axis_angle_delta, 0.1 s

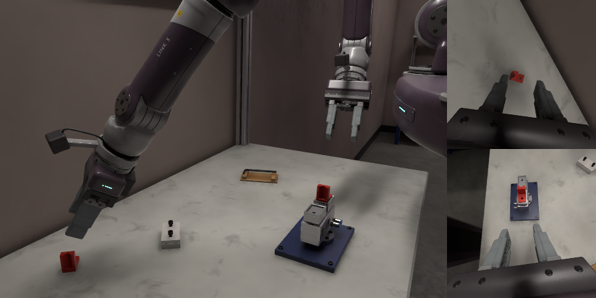R 243 -89 187, 5 61 -79, 100 -7 0, 41. L 642 285 97, 53 14 -84, 57 -79 23, 46. Base. Camera 238 702 378, 32 -90 -29, -94 -33 0

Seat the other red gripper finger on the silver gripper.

right position: 0.0 0.0 0.0; rotation: 0.54 0.70 0.46 0.1
left position: 1.0 0.6 -2.1; rotation: 0.78 0.39 -0.49 13.3
base: 0.0 0.0 0.0
